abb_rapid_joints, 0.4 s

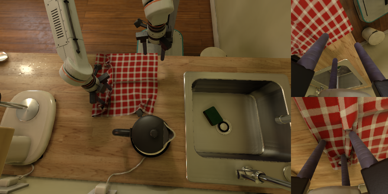R joints 120 22 27 64 -15 -75 -7, 753 -298 925, 1 3 -100, -65 76 2, 72. L joints 139 2 44 91 -12 -72 142, 569 -44 1021, 0 0 -100, -94 34 0, 80. Torso joints 704. Camera 963 -43 1601, -29 -6 -96, -5 100 -5
T_ROB_R: MoveAbsJ [120.2,22.5,26.5,64.4,-15.0,-75.4,-7.0], vmax, fine, tool0;
T_ROB_R: g_MoveTo 72.3;
T_ROB_L: MoveAbsJ [139.1,1.6,44.0,91.2,-12.1,-72.4,142.1], vmax, fine, tool0;
T_ROB_L: g_MoveTo 79.7;
Set_torso [704.4];

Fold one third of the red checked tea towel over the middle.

T_ROB_R: MoveAbsJ [119.1,20.4,26.8,62.7,-14.1,-76.0,-6.0], vmax, fine, tool0;
T_ROB_R: g_MoveTo 101.7;
